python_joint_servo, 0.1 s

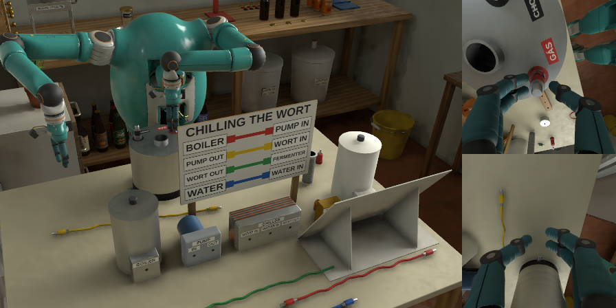R joints 79 99 -79 105 -78 77 18, 391 -454 973, 0 0 -100, -100 -9 0, 21, tips 0 -20 146, 12 19 147, -12 18 146. L joints 97 25 -68 103 -88 95 -109, 344 -56 1001, 2 1 -100, -90 44 -1, 32, tips 0 25 145, 12 -24 147, -12 -24 146. Torso joints 485. Base. Camera 1815 -509 1877, -76 35 -55, 40 91 2
right.servo_j([1.383, 1.724, -1.378, 1.831, -1.366, 1.347, 0.308])
right.gripper.move(0.021)
right.move_thumb(0.000, -0.020, 0.146)
right.move_index(0.012, 0.019, 0.147)
right.move_middle(-0.012, 0.018, 0.146)
left.servo_j([1.698, 0.444, -1.194, 1.800, -1.535, 1.658, -1.897])
left.gripper.move(0.032)
left.move_thumb(0.000, 0.025, 0.145)
left.move_index(0.012, -0.024, 0.147)
left.move_middle(-0.012, -0.024, 0.146)
torso.move(0.485)
base.move(0.000, 0.000, 0.000)

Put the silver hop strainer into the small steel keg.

right.move_thumb(0.000, -0.020, 0.145)
left.servo_j([1.730, 0.450, -1.168, 1.782, -1.494, 1.689, -1.916])
left.gripper.move(0.033)
left.move_thumb(0.000, 0.027, 0.145)
left.move_index(0.012, -0.026, 0.147)
left.move_middle(-0.012, -0.026, 0.146)
